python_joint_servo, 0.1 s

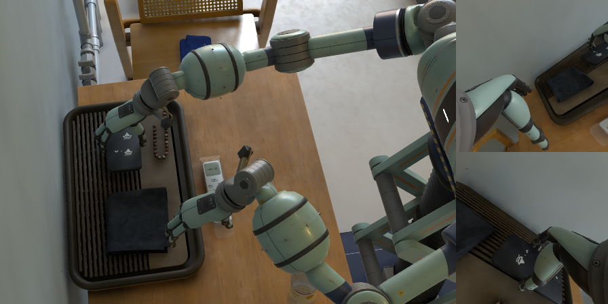R joints 64 19 -45 48 36 -58 19, 787 -240 75, 5 0 -100, 100 0 5, 76, tips 15 2 125, 23 93 126, 6 93 125, -10 42 56. L joints 70 24 -54 94 39 -95 51, 638 95 218, 0 0 -100, -100 0 0, 96, tips 15 12 123, 21 -106 124, 4 -106 125, -13 -107 122. Torso joints 342. Camera 691 818 1578, -8 -55 -83, -99 15 0
right.servo_j([1.120, 0.335, -0.791, 0.837, 0.624, -1.007, 0.334])
right.gripper.move(0.076)
right.move_thumb(0.015, 0.002, 0.125)
right.move_index(0.023, 0.093, 0.126)
right.move_middle(0.006, 0.093, 0.125)
right.move_ring(-0.010, 0.042, 0.056)
left.servo_j([1.218, 0.410, -0.951, 1.649, 0.682, -1.666, 0.893])
left.gripper.move(0.096)
left.move_thumb(0.015, 0.012, 0.123)
left.move_index(0.021, -0.106, 0.124)
left.move_middle(0.004, -0.106, 0.125)
left.move_ring(-0.013, -0.107, 0.122)
torso.move(0.342)

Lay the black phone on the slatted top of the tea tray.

right.servo_j([1.135, 0.299, -0.793, 0.742, 0.622, -0.948, 0.305])
right.gripper.move(0.061)
right.move_thumb(0.016, 0.030, 0.123)
right.move_index(0.022, 0.080, 0.127)
right.move_middle(0.006, 0.077, 0.124)
left.servo_j([1.218, 0.411, -0.951, 1.650, 0.683, -1.667, 0.893])
